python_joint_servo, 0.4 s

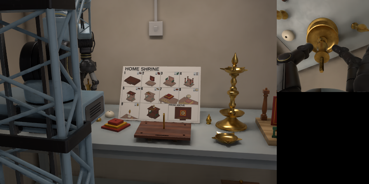R joints -10 48 11 87 -12 46 -38, 780 227 132, 0 0 -100, 44 90 0, 51, tips 0 -39 176, 30 123 159, 0 36 178, -30 124 157. Torso joints 555. Camera -702 -481 521, 93 26 -25, 26 -96 -2
arm.servo_j([-0.175, 0.835, 0.199, 1.523, -0.211, 0.805, -0.655])
arm.gripper.move(0.051)
arm.move_thumb(0.000, -0.039, 0.176)
arm.move_index(0.030, 0.123, 0.159)
arm.move_middle(0.000, 0.036, 0.178)
arm.move_ring(-0.030, 0.124, 0.157)
torso.move(0.555)

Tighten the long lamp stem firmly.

arm.servo_j([-0.052, 0.866, 0.387, 1.527, -0.409, 0.828, -1.336])
arm.move_thumb(0.000, -0.039, 0.175)
arm.move_index(0.030, 0.126, 0.156)
torso.move(0.556)
